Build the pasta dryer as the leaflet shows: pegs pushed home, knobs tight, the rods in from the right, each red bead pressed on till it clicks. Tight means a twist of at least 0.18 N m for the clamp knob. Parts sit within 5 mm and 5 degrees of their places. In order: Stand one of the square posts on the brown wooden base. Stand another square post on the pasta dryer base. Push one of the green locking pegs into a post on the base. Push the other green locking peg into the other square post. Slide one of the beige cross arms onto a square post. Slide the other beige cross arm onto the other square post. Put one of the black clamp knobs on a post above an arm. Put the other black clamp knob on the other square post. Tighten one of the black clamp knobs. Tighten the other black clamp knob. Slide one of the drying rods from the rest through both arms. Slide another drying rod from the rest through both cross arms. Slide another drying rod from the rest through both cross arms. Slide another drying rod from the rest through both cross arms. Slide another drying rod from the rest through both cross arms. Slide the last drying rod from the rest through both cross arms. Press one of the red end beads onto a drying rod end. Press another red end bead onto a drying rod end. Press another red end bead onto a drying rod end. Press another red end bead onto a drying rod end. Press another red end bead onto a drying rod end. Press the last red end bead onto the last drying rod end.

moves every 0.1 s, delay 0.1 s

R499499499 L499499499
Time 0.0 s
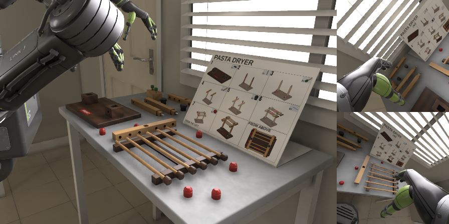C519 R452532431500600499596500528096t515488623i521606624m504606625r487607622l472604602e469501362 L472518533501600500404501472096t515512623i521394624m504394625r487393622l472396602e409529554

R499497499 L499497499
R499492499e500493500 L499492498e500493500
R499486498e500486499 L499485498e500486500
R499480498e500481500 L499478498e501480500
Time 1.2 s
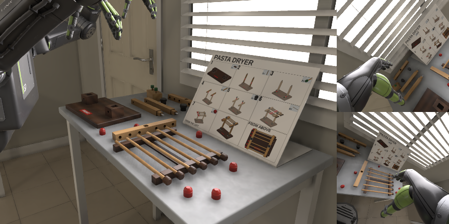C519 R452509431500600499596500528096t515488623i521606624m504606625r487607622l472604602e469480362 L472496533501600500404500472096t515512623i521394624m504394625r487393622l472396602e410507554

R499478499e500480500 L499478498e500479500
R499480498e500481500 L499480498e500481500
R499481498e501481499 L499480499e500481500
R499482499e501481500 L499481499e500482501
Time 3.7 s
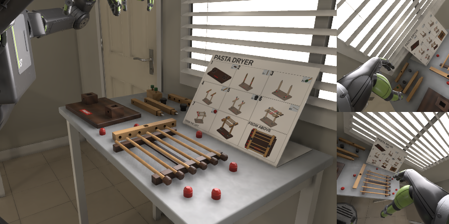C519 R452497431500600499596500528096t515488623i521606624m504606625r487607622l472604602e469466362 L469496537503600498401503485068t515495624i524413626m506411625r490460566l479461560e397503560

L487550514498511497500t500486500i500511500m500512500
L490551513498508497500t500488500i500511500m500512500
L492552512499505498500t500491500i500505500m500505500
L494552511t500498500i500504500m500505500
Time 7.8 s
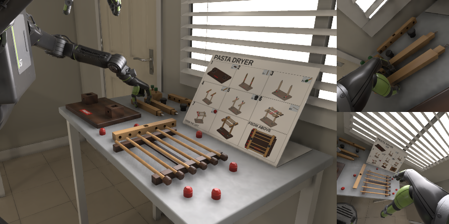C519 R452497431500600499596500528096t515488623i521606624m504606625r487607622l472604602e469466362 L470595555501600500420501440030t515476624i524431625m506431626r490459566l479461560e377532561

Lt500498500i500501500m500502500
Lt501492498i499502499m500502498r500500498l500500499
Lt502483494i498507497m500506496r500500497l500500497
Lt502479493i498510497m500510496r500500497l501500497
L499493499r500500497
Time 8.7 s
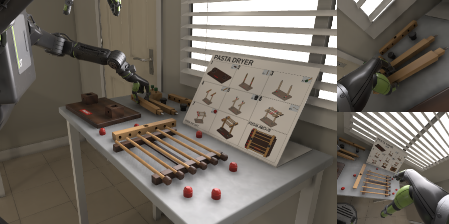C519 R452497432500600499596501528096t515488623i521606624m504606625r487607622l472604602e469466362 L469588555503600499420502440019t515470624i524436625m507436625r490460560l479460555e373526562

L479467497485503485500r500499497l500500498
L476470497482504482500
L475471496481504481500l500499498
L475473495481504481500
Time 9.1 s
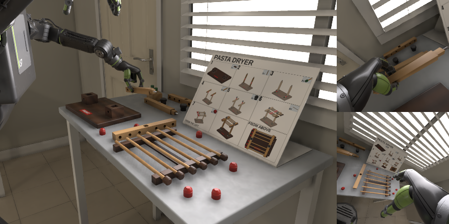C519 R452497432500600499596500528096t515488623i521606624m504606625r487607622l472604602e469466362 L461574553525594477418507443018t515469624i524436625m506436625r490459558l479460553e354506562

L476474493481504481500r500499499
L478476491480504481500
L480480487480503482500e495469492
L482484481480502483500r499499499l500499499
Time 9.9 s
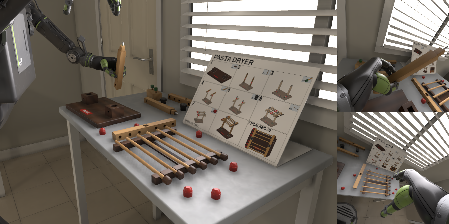C519 R452497431500600499596500528096t515488623i521606624m504606625r487607622l472604602e469466362 L446558538560542431421516441018t515469624i524436625m506436625r490457556l478458550e347492558

L493500457477500486500
L494503457478500488500
L495506461480500489500
L496510470485500491500
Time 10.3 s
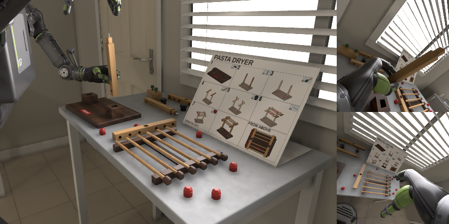C519 R452497431500600499596500528096t515488623i521606624m504606625r487607622l472604602e469466362 L444557520564505424424511436018t515469624i524436625m506436625r490457556l478458550e352507561

L498514484492500495500
L499512493
L499505497499501500500
hold
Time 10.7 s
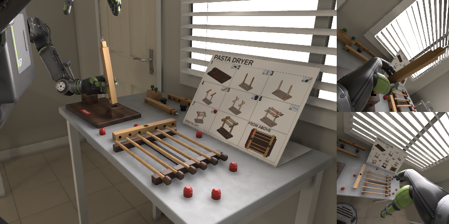C519 R452497432500600499596500528096t515488623i521606624m504606625r487607622l472604602e469466362 L443562514564492424424509435018t515469624i524436625m506436625r490457556l478458550e355515562

hold
hold
hold
L501502500500500499500
L503505501499500499500
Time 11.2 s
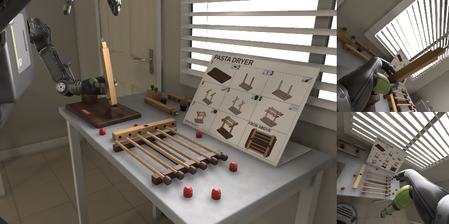C519 R452497431500600499596500528096t515488623i521606624m504606625r487607622l472604602e469466362 L443562514564492423424508436018t515469624i524436625m506436625r490457556l478458550e356516562

L502505500
L500502499
L499501499
L498500499
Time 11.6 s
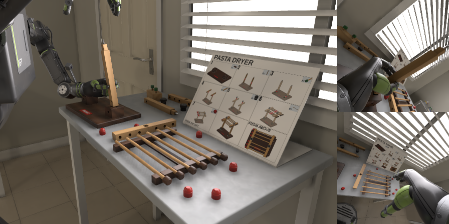C519 R452497432500600499596500528096t515488623i521606624m504606625r487607622l472604602e469466362 L444564514564490424424508436018t515469624i524436625m506436625r490457556l478458550e356518562

L497499499
hold
L498499499
L498499499
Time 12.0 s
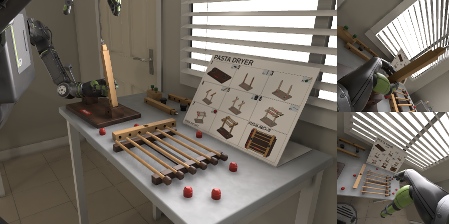C519 R452497431500600499596500528096t515488623i521606624m504606625r487607622l472604602e469466362 L443565514564490423424508436018t515469624i524436625m506436625r490457556l478458550e356517562

L498500499
L499502499
L500504498
L500504498
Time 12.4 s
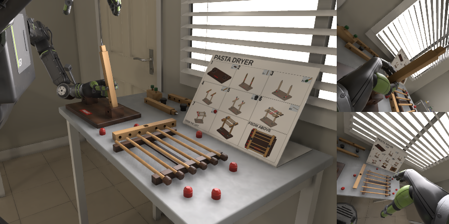C519 R452497431500600499596500528096t515488623i521606624m504606625r487607622l472604602e469466362 L443566514564490423424508436018t515469624i524436625m506436625r490457556l478458550e357518561

L500502499
hold
hold
L502502499500500503500
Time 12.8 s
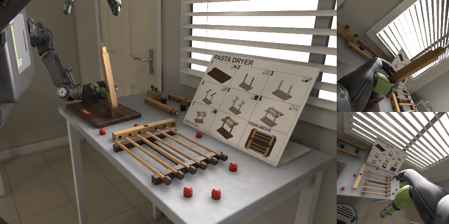C519 R452497431500600499596500528096t515488623i521606624m504606625r487607622l472604602e469466362 L443567514564490424424508436018t515469624i524436625m506436625r490457556l478458550e357519561

L504506499500500507500
L505510499500500508500
L504513499500500507500
L502514499500500505500
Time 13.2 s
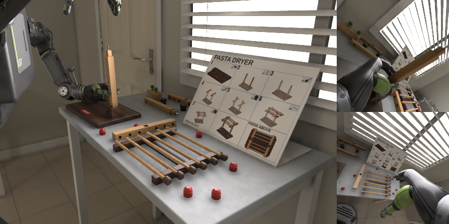C519 R452497431500600499596500528096t515488623i521606624m504606625r487607622l472604602e469466362 L446572514564497424423500436018t515469624i524436625m506436625r490457556l478458550e357519561

L500512499
L499506499
hold
Lt500480494m499510497
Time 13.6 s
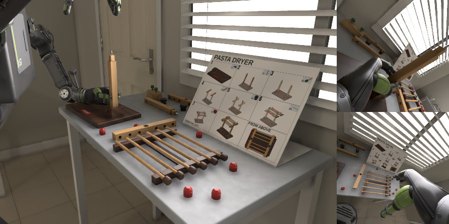C519 R452497431500600499596500528096t515488623i521606624m504606625r487607622l472604602e469466362 L446575514564497424424499436018t516469624i524436625m506436625r490457556l478458550e358521561

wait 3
L499502499t500485495i499508497m500507497
Lt500495498i500503499m500503499
Lt500501500i500499500m500499500
L499502500t500503500i500497500m500497500
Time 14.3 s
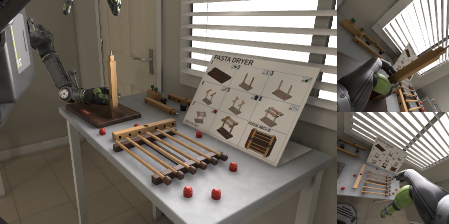C519 R452497431500600499596500528096t515488623i521606624m504606625r487607622l472604602e469466362 L446575514564498424424499436021t516471624i524435625m506435625r490457556l478458550e358521561

L494501506t499504500i500495500m500495500
L487498513t499512500i500488500m500489500r500502504l500502504
L483494520504500502500t499510500i500491500r500501504l500501503
L483490525509500506500t500506500r500502507l501502505
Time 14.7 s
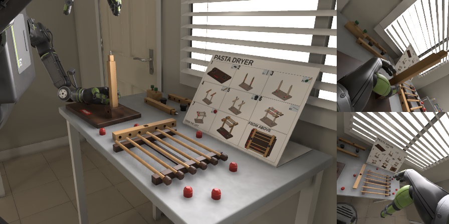C519 R452497432500600499596500528096t515488623i521606624m504606625r487607622l472604602e469466362 L441575520565500424424499435041t515481624i524425625m506425626r490459559l478460553e356516562

L487483526514501511500l501501503
L493477523519502514500r500500504
L496476521522502516500r500500502l500500502
L496476521522502516500r500500502
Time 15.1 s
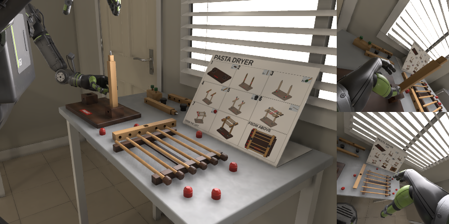C519 R452497431500600499596500528096t515488623i521606624m504606625r487607622l472604602e469466362 L437568531560533427423500437044t515483624i524424625m506423626r490460564l478461557e348494558

L496475521522502516500l500500502
L497476520522502516500r500500501
L500479520522501516500l501500501
L504482519522501516500l501500501
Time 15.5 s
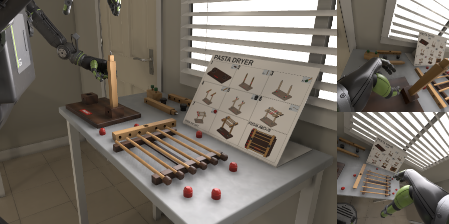C519 R452497431500600499596500528096t515488623i521606624m504606625r487607622l472604602e469466362 L436560542546568443421502438044t515483624i524424625m506423626r490460566l478461559e343475550

L510486518522502516500
L516493516523501516500e497512504
L526501514523501514500e501542520
L536508513522500512500e517557531
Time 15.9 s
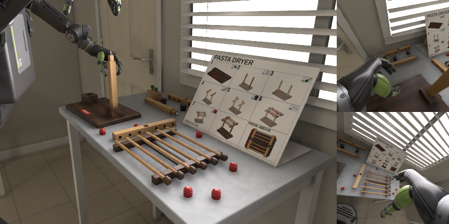C519 R452497431500600499596500528096t515488623i521606624m504606625r487607622l472604602e469466362 L442558550526591469419503441044t515483624i524424625m506423626r490460566l479461559e343478552

L541516508518499510500
L544522503514498506500
L544525499510498504500
L544528497509499503500
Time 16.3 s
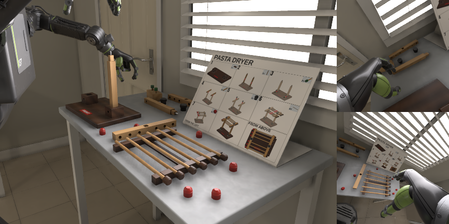C519 R452497432500600499596500528096t515488623i521606624m504606625r487607622l472604602e469466362 L461567553516598490420507441044t515483624i524424625m506423626r490460566l479461559e359513563

L544529495508499502500
L543529494508499502500
L541529493508500502500
L539527494507500502500
